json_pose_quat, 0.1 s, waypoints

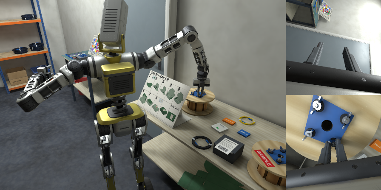R -19 -604 944, 0 0 -100, -46 -89 0, 13. L 418 394 1128, 91 -41 0, 0 0 100, 50. Base. Camera -1119 223 1620, 84 -29 -46, -34 -94 -2
{"right": {"position": [-0.019, -0.604, 0.944], "rotation": [0.000, 0.972, -0.237, -0.001], "gripper": 0.013}, "left": {"position": [0.418, 0.394, 1.128], "rotation": [0.592, 0.593, 0.386, 0.385], "gripper": 0.050}, "base": [0.000, 0.000, 0.000]}

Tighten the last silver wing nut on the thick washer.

{"right": {"position": [-0.018, -0.605, 0.942], "rotation": [0.000, 0.973, -0.231, 0.000], "gripper": 0.000}, "left": {"position": [0.418, 0.394, 1.129]}}
